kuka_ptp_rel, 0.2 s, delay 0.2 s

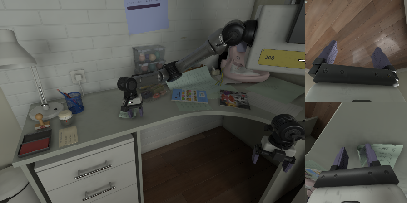R joints -5 49 22 83 57 -104 142, 336 -625 771, -7 20 -98, 34 -92 -21, 48. L joints 42 16 -76 103 44 -97 78, 379 -7 731, 0 0 -100, 0 100 0, 94. Torso joints 301. Camera 978 -250 1263, -80 -35 -49, -40 92 0

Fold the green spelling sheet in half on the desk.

R: PTP_REL {A1 -0.19, A2 -0.06, A3 0.17, A4 0.42, A5 0.02, A6 -0.14, A7 0.23}
L: PTP_REL {A1 0.04, A2 -0.12, A3 0.01, A4 -0.14, A5 0.00, A6 0.02, A7 -0.02}
